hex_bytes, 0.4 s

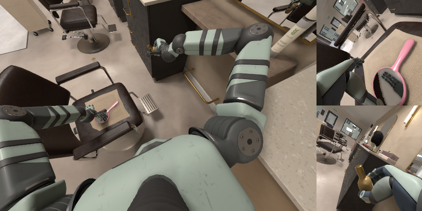R -17 431 575, -35 84 42, 7 -42 90, 29, tips 13 17 104, 18 58 105, 4 60 106, -10 56 101. L -442 717 277, -1 100 1, 65 1 -76, 81, tips 13 31 89, 18 -110 89, 3 -111 91, -10 -111 87. Camera 794, 0 90 43, 100 0 0

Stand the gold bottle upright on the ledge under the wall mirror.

59BA8359F6B693DB20D388008008008008008008008008008008008007FF800800800800800000800800800800800800800800800800800800
